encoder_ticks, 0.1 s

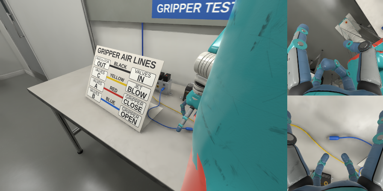R joints -1 94 -64 130 40 -41 76, 136 -446 72, 0 2 -100, 96 -27 0, 111, tips 0 -95 109, 95 0 109, 0 29 123, -30 0 123. L joints 113 32 -58 73 -69 115 -16, 415 47 603, 0 0 -100, 0 -100 0, 50, tips 0 32 123, 73 0 123, 0 -32 123, 17 0 79. Torso joints 660. Base. Head -57 35. Camera 123 -74 411, 44 -69 -58, -84 -54 0
2042,3118,1319,3522,2505,1581,2909,111,0,-95,109,95,0,109,0,29,123,-30,0,123,3330,2409,1388,2878,1262,3351,1863,50,0,32,123,73,0,123,0,-32,123,17,0,79,660,0,0,2048,1397,2451

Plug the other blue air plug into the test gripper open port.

2016,3117,1348,3524,2504,1586,3109,111,0,-95,108,95,0,110,0,30,124,-30,0,123,3332,2408,1389,2876,1263,3353,1863,49,0,32,123,73,0,123,0,-31,123,17,0,79,659,0,0,2048,1397,2451
